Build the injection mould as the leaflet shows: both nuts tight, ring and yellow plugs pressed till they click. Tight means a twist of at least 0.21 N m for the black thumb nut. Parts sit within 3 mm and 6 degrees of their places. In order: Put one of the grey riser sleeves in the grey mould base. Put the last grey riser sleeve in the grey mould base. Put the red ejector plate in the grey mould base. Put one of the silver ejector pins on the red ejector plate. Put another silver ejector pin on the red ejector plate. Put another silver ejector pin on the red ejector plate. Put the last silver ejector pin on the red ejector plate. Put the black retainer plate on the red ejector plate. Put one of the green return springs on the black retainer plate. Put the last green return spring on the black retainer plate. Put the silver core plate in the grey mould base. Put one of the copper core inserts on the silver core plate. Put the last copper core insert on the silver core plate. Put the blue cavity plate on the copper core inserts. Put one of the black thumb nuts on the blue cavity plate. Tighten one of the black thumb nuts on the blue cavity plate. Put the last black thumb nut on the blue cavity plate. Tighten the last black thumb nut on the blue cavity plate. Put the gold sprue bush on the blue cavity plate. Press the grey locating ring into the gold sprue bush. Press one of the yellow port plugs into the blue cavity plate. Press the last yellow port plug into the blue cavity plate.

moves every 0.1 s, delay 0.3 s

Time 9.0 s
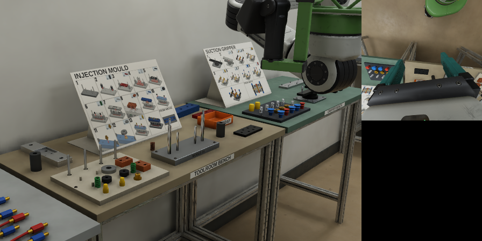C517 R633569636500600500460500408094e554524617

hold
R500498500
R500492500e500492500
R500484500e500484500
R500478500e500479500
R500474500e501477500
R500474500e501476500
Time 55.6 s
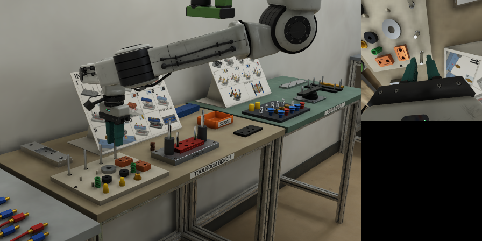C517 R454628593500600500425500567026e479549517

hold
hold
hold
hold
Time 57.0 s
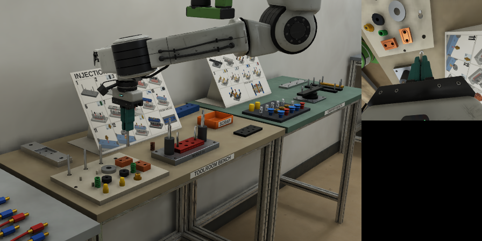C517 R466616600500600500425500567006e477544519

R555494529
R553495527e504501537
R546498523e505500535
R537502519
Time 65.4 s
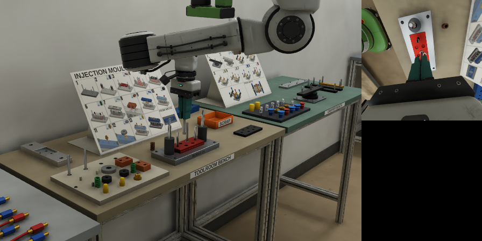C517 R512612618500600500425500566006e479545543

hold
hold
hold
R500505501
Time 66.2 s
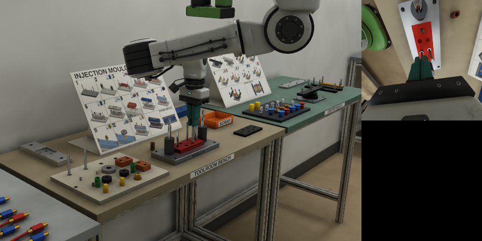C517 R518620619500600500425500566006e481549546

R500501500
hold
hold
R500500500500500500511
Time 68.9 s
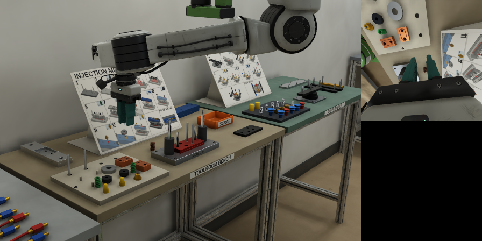C517 R459613599500600500425500567026e477541521

R465505457e504497477
R472507462
R481512473
R490518486
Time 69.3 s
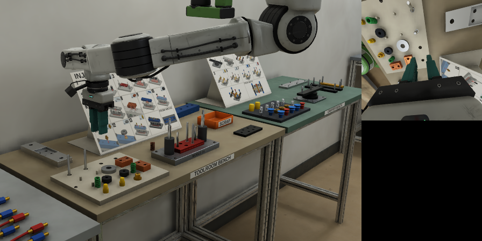C517 R441614581500600500425500567026e478542510

R496516495
R499508498
hold
hold
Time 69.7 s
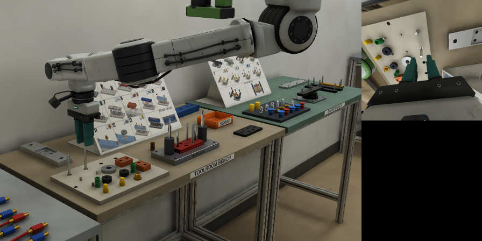C517 R434620571500600500425500567026e480544504

hold
R500504500
R500509499
R501515499
R500517500500500500474
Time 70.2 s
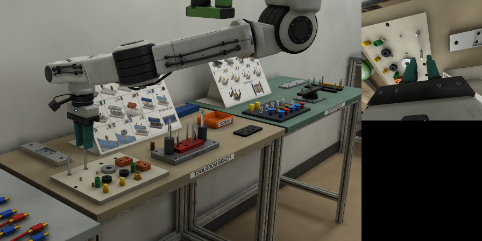C517 R434622571500600500425500566026e480546504

R500513501
R500506500
hold
hold
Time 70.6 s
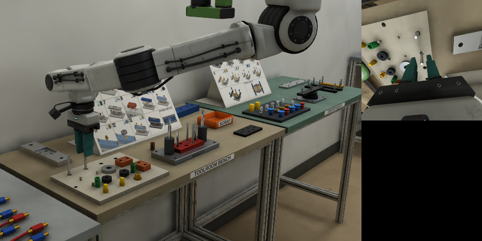C517 R434628571500600500425500566026e481549505

hold
hold
hold
hold
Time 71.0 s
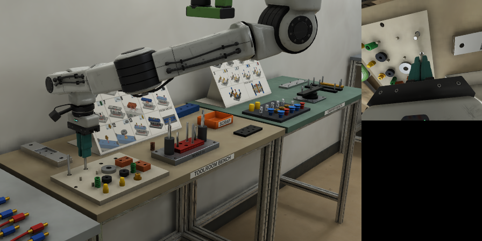C517 R434629570500600500425500567006e481550506

R500489500
R501479501e497486497
R504473505
R510474510
R522481522
R533490533
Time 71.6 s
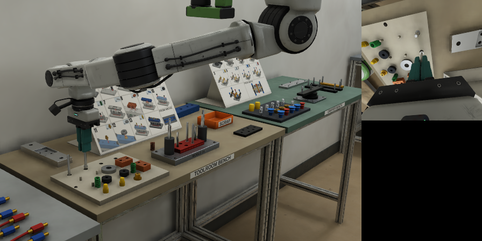C517 R434623571500600500425500567006e480547505

R540494539e496497517
R544495539e495496521
R546495538e496498521
R548496536e497501522
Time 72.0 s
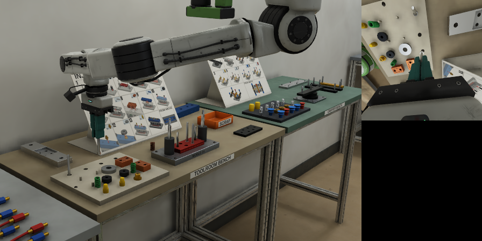C517 R445616582500600500425500566006e479544507

R549495533e498502522
R551496531e498501525
R552495529e498499527
R553495527
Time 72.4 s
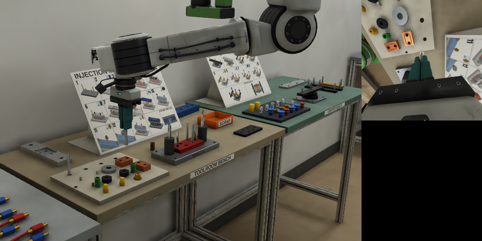C517 R465614598500600500425500566006e477543516

R554495525
R553497523
R546500518
R536504512e503504520
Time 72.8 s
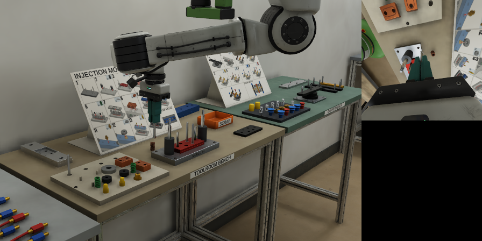C517 R488613610500600500425500566006e477543527

R521512506e503506512
R509517503e503509506
R503513501
hold
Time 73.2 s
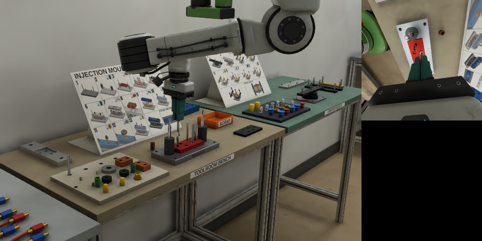C517 R506614616500600500425500567006e478545538

hold
hold
R500505500
R500510500
R500511500
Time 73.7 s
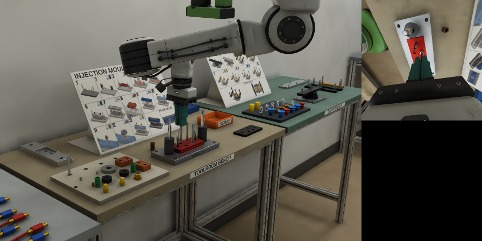C517 R507618617500600500425500566006e479548540

R500509500
hold
hold
R500501499500500500511
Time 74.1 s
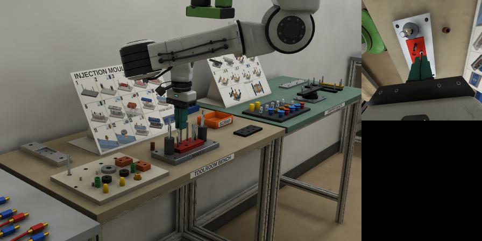C517 R507621617500600500425500567006e480550540

hold
hold
hold
hold
hold
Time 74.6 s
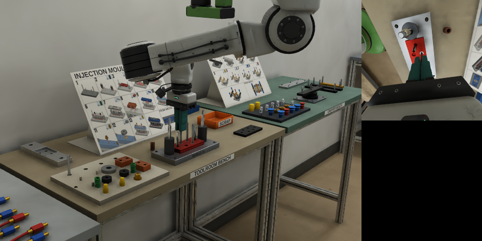C517 R507622617500600500425500567008e480550540

R501498500
R501489500
R500478500
R497470499
R491469497500500500509e495480495
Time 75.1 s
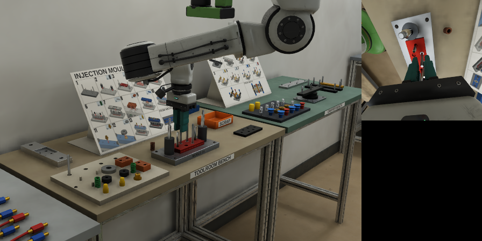C517 R507623617500600500425500566017e480551540

R478479491
R463492484
R452500478
R447503474e498495466
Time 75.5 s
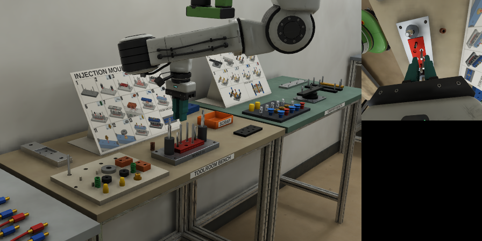C517 R505611616500600500425500567017e478544539

R446503471
R446503470
R447504468
R449504466e503498474
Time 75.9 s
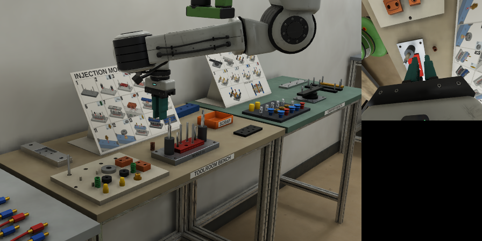C517 R486610608500600500425500567017e477542526

R450504465e503496477
R451503464e503498480
R452504462e504500480
R453503460e504500482
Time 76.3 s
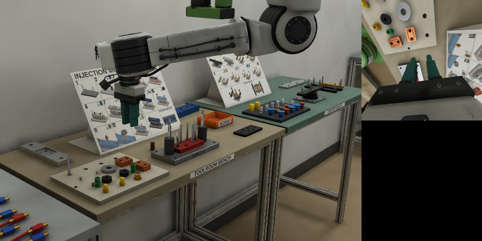C517 R463612594501600500425500567026e478542513

R455503458e504500484
R458504458e503501488
R463506462e503501491
R471509470
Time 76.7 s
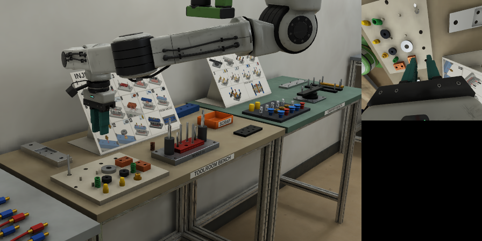C517 R442613578501600500425500567026e479541505

R483515481
R492518491
R497513497
hold
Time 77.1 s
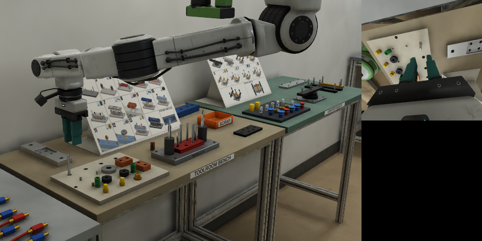C517 R426616562501600500425500567026e480542501

hold
hold
R501504501
R501510501
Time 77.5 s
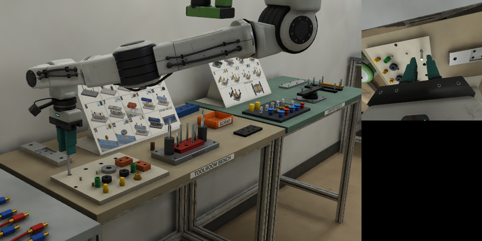C517 R424622559500600500425500567026e481545502

R500515500
R500517500500500500474
R501513500
R500506500
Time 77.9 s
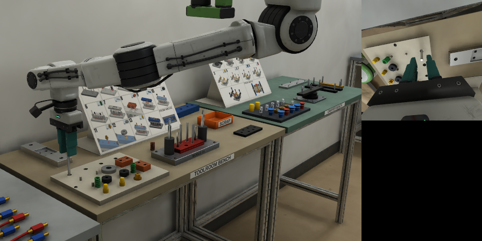C517 R424624559500600500425500567026e481547502

R500501500
hold
hold
hold
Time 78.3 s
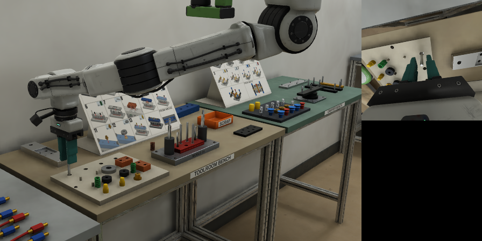C517 R424629559500600500425500566021e481550504

hold
hold
R500489500
R501478501
R505472505e498483494
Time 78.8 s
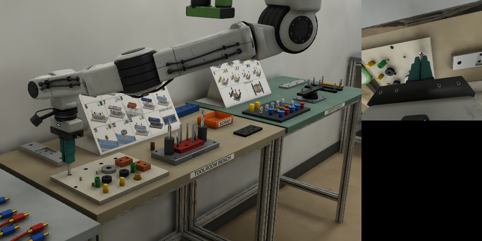C517 R424629559500600500425500567006e481550504

R512472511e498482494
R524479522e498487498
R536486532
R543490538
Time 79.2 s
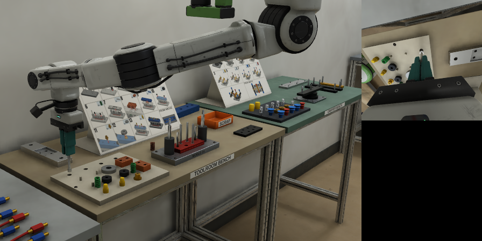C517 R425622560500600500425500567006e481546502

R546491538e497497509
R548491538e496495512
R549491536e496496514
R550491534e496498517
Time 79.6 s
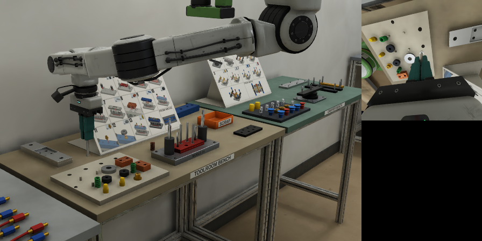C517 R439615573500600500425500567006e480542502

R551490533e496498519
R552490531e496498523
R553491530e496497525
R553491528
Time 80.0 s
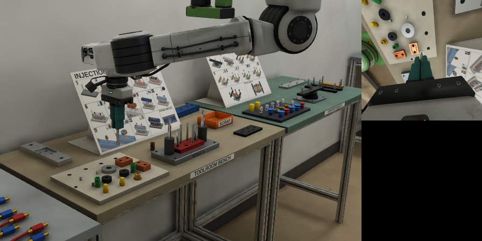C517 R460611588500600500425500566006e478540508

R554491526
R555491524
R555492522
R548495518e501499532
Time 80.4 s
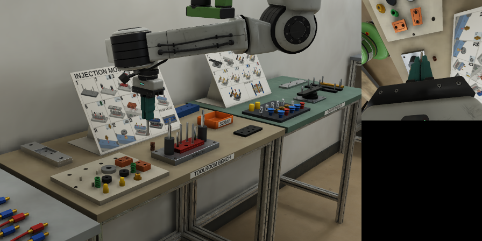C517 R483607601500600500425500566006e477539519

R538501514
R523516508
R511530504
R504533501
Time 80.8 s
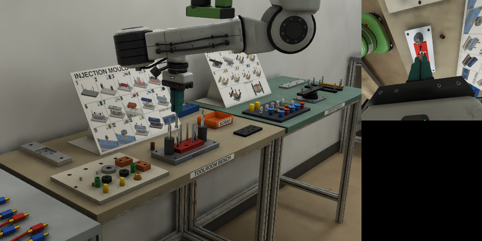C517 R505604610500600500425500566006e477540533

R501527500
R500515499
hold
R500500500
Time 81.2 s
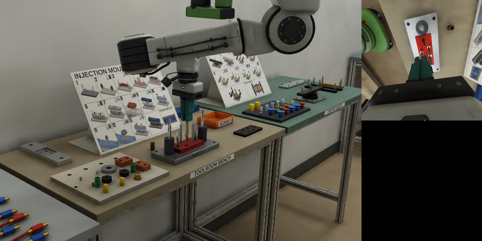C517 R512614613500600500425500566006e478546538

hold
R500500500
R500504500
R500509500
R500510500e501502501
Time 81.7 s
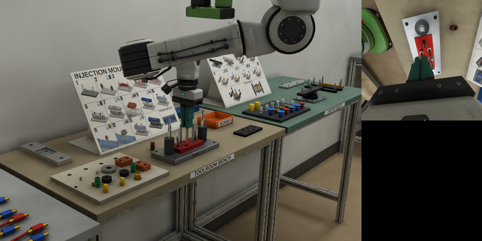C517 R512618613500600500425500567006e479549538

R500508500
R500504500
R500502500
hold
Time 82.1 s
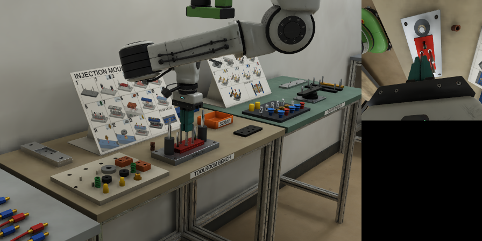C517 R512622613500600500425500567006e479550538

hold
R500500500500500500511
hold
hold
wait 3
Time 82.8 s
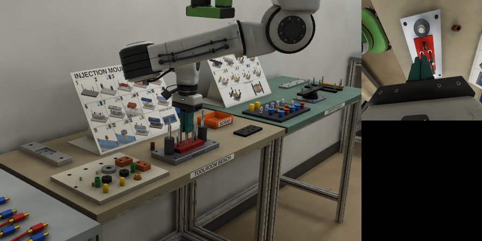C517 R512623613500600500425500567006e479550538

R500494500
R500485500
R501476500
R503470500
